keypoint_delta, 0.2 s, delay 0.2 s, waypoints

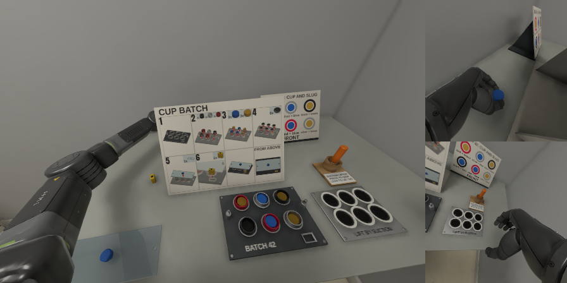R 453 241 88, 0 100 0, 29 0 96, 60, tips 15 9 124, 21 85 126, 4 85 125, -12 85 122, -27 83 111. L -80 443 523, 59 71 -39, -55 0 -84, 16, tips 15 -24 124, 16 -65 126, 7 -45 63, -10 -42 56, -22 -42 51. Base. Camera 463, -3 65 76, 100 5 0

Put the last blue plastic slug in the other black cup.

R501500499500500504498500496t500500500i500500500m500500500r500500500l499503498 L501428499507502515491502489t501487497i501511497m500500500r500501501l501501501 B500501500
